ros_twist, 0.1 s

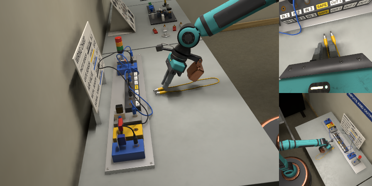R 608 -269 45, 47 -14 -87, -29 -96 0, 21. Camera 1005 703 627, -24 -83 -50, -93 35 -14

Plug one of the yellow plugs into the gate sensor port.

twist: {linear: {x: 0.010, y: -0.005, z: -0.025}, angular: {x: 0.00, y: 0.00, z: 0.00}}
gripper: {position: 0.021}
